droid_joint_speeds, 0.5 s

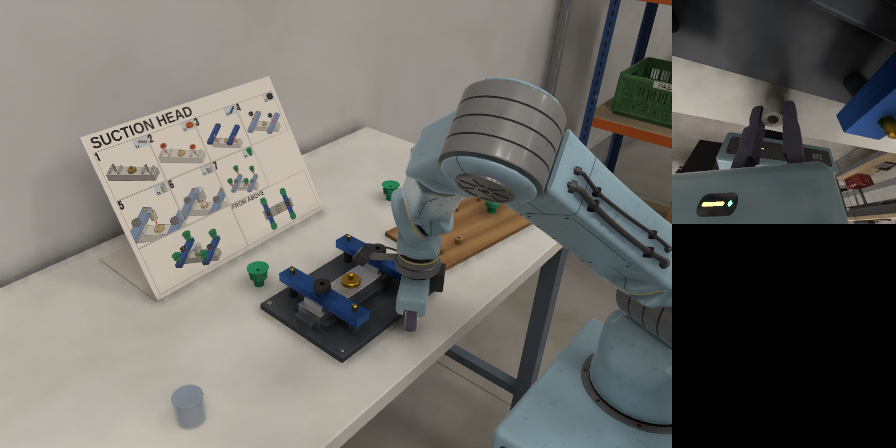R joints -69 47 -65 136 55 53 87, 390 116 885, 0 0 -100, 49 -87 0, 21. Torso joints 518. Base. Camera -38 772 1535, 57 -63 -53, -74 -67 0

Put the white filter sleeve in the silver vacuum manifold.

[-0.01, -0.18, -0.08, -0.23, -0.49, 0.11, -0.04, 0.76, 0.000, 0.000, 0.000, 0.000]
